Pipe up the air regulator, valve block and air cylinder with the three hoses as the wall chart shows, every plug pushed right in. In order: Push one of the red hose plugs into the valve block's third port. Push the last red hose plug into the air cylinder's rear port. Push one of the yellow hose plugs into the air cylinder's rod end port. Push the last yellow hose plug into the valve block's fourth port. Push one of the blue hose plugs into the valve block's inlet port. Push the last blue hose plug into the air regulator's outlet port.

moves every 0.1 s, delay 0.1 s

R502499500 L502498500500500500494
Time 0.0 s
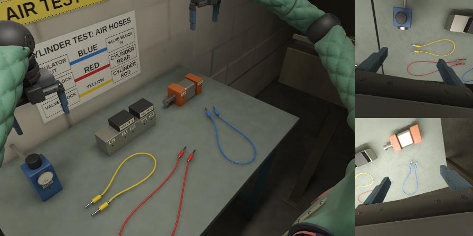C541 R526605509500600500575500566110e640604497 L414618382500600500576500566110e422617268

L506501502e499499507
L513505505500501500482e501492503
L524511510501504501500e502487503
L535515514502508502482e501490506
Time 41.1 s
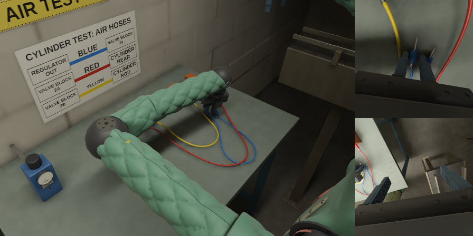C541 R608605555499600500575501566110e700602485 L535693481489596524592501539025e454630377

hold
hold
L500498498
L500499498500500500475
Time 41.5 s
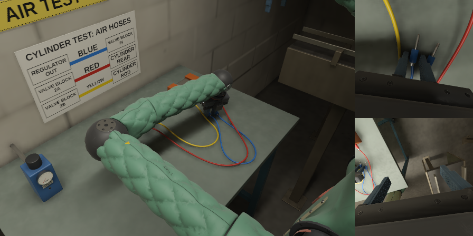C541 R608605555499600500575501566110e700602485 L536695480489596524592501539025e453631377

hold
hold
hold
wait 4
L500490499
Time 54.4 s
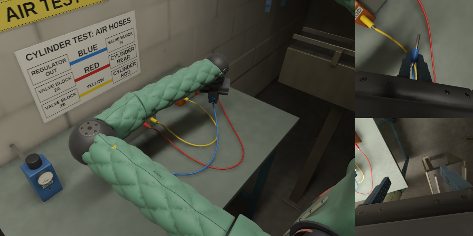C541 R608605555499600500575501566110e700602485 L538674477506594532598500481014e447624368

hold
L495495494500499500500
L489493487500497500500
L479492478500494500500
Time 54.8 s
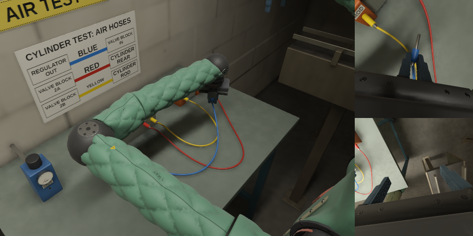C541 R608605555499600500575501566110e700602485 L536673476505594532598500483014e446624367

L471494469500492500500e482498472
L463496461500490500500e476499461
L459499456500489500500e475502456
L457500455500489500500e475504452
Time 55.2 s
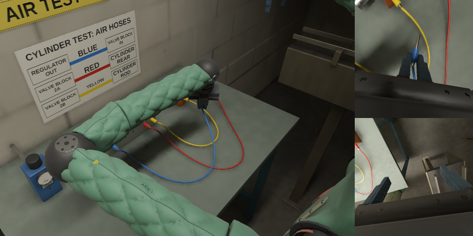C541 R607605555499600500575501566110e700602485 L523672462501594533600500495014e438622354

L457501455500489500500e478506452
L457501454499488500500e480504450
L458501455499488500500e482504449
L457500454500488500500e484505446
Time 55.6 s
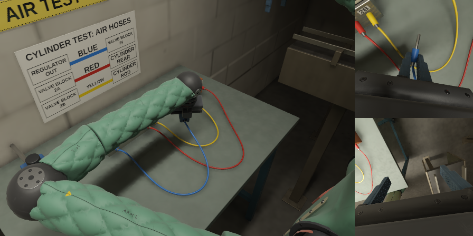C541 R608605555499600500575501566110e700602485 L502673441495594533599500514014e425623325

L456500453500488500500e486507444
L456500454499489500500e490506446
L457500455499489500500e492506445
L457500454500488500500e495505443
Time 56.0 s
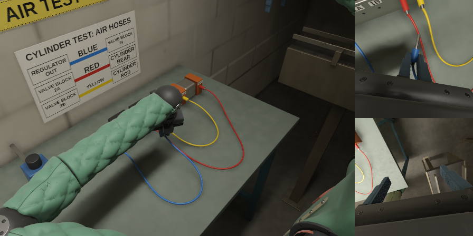C541 R608605555499600500575501566110e700602485 L486673425491594532596500529014e421624306

L457500454500488500500
L456501453499488500500
L456501453499488500500
L456501454500488500500e506507445
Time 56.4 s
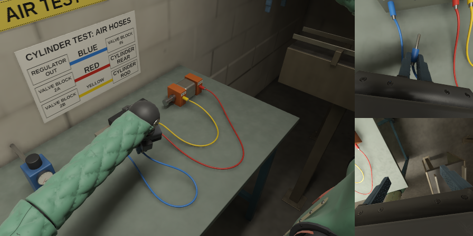C541 R608605555499600500575501566110e700602485 L467674406485594530589500545014e419627279

L455501455500488501500e508505446
L455500455500488501500e510507448
L456500455500489500500e513506451
L456501454500488500500
